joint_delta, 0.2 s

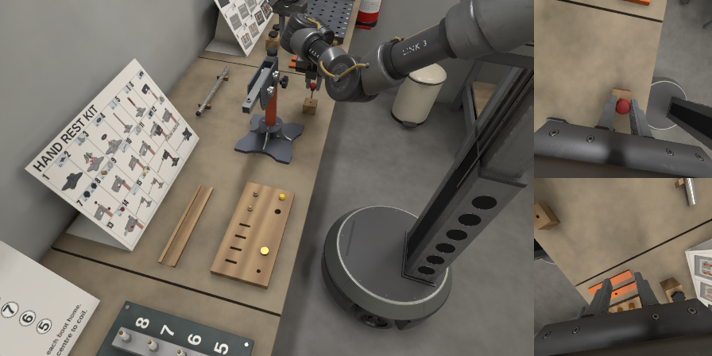R joints 89 23 -127 69 -54 11 -119, 602 -286 164, 0 0 -100, 98 -19 0, 40. L joints 39 -10 -45 62 -81 -58 37, 456 -101 105, 1 -27 -96, -100 1 -1, 23. Torso joints 940. Base. Camera 295 856 771, 20 -61 -77, -95 -33 1

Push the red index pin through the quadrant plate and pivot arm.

R501500500502499499501500 L461570484642539558496494 B500500500
